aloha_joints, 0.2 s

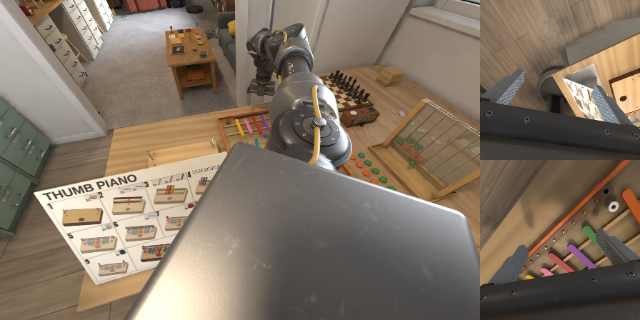R joints 96 78 -127 40 -70 24 -42, 302 -825 842, 0 0 -100, -99 -14 0, 110. L joints 127 -10 -141 44 -84 65 130, 624 108 1169, 0 0 -100, 0 -100 0, 110. Torso joints 703. Head -66 52. Camera 81 -69 1392, 25 -56 -79, -91 -41 0
[2.221, -0.181, -2.465, 0.764, -1.460, 1.142, 2.262, 1.00, 1.679, 1.358, -2.224, 0.692, -1.218, 0.426, -0.736, 1.00, 0.703, -1.153, 0.906]

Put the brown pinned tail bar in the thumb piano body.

[2.222, -0.181, -2.466, 0.764, -1.460, 1.143, 2.262, 1.00, 1.682, 1.355, -2.245, 0.709, -1.198, 0.433, -0.872, 1.00, 0.703, -1.151, 0.906]
